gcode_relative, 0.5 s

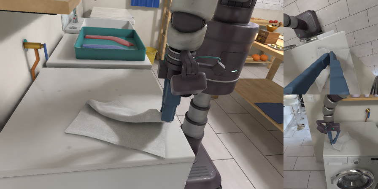R 461 -403 80, -9 3 -100, 98 -16 -9, 3. Camera 873 -585 411, -83 20 -52, 17 98 10

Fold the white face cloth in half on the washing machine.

G91 G1 X0.2 Y0.5 Z0.5 A0.0 B0.0 C0.0 S0.0
